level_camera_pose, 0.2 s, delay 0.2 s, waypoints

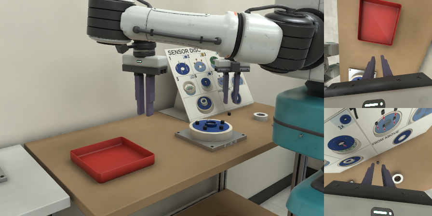R 275 333 1219, 0 100 0, 99 0 11, 27. L -51 277 896, 0 100 0, -84 0 54, 22. Base. Camera 1236, 0 29 96, 100 0 0
R569583555500600500599500511027 L487569474500600500416500554022 B500500500

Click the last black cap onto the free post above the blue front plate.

R569583555500600500599500512027 L476567469500600501416500554022
